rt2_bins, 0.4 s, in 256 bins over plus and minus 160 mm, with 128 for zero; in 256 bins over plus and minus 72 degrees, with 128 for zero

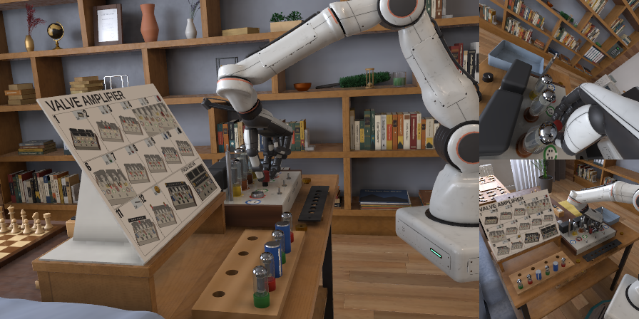R 499 -247 877, 0 0 -100, -71 -71 0, 16, tips 19 45 176, 33 83 177, 8 81 178, -14 58 83, -30 57 75. Base. Camera 700 1028 1178, -10 -98 -20, -99 12 -6

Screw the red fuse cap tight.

0 127 128 128 128 128 128 221 126 116 131 129 133 129 128 134 130 128 128 127 127 128 128 128 128 128
